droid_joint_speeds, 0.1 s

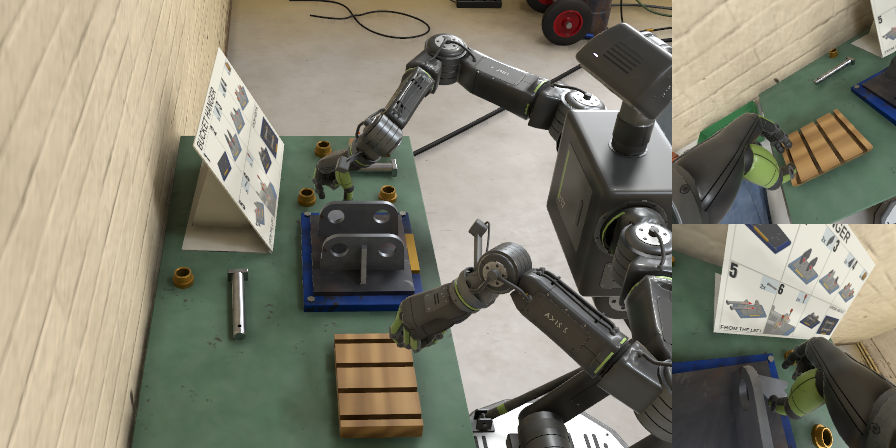R joints 99 40 -103 103 60 -91 105, 535 -215 934, -1 0 -100, 76 -65 -1, 29, tips 15 16 124, 15 77 125, 6 44 75, -10 40 66, -21 39 60. L joints 90 82 -70 125 83 -75 48, 418 303 1034, -2 -18 -98, -100 -1 2, 22, tips 15 -28 124, 24 -65 125, 6 -65 125, -10 -40 66, -22 -39 59. Torso joints 374. Base. Camera 636 1340 2072, -6 -79 -61, -100 4 3

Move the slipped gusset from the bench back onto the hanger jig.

[-0.04, -0.04, -0.01, -0.03, -0.02, -0.01, 0.06, 0.69, 0.000, 0.000, 0.000, 0.000, 0.000, 0.000, 0.000, 0.000, 0.000, 0.000, 0.000, 0.000, 0.000, 0.000, 0.000, 0.00, 0.00, 0.00, 0.00, 0.00, 0.00, 0.00, 0.77, 0.000, 0.000, 0.000, 0.000, 0.000, 0.000, 0.000, 0.000, 0.000, 0.000, 0.000, 0.000, 0.000, 0.000, 0.000, 0.000, 0.000, 0.000, 0.00]
